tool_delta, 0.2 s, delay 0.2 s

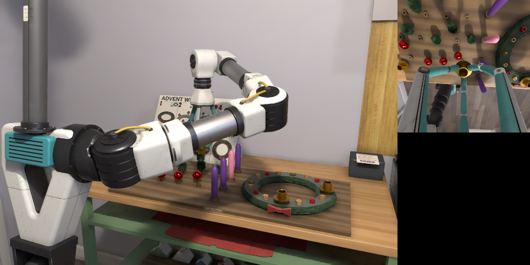R 9 357 1175, -1 100 -1, 66 0 -75, 23, tips 0 -19 198, 15 8 198, -15 9 198. Base. Camera 1371, 0 25 97, 100 1 0

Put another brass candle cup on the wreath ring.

R613577490499500445485t500511496i486493495m516491494 B500500500
